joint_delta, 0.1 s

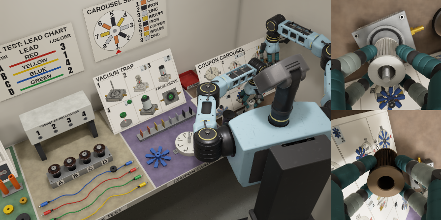R joints 106 34 -106 61 105 -90 -156, 596 -260 217, 0 1 -100, -100 -3 0, 20, tips 19 -18 130, 19 18 131, -19 19 131, -19 -19 130. L joints 83 -13 -90 56 -97 87 152, 466 -129 99, 0 1 -100, 12 99 1, 21, tips 19 19 131, 19 -18 131, -19 -17 131, -19 19 130. Torso joints 704. Base. Camera -628 509 1315, 69 -13 -71, -24 -97 -5

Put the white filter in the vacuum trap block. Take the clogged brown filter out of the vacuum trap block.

R500500500500500500500485t500506498i500489496m500488496r500512496 L481496486490490479497486t499492497i502513496m502514495r502487495
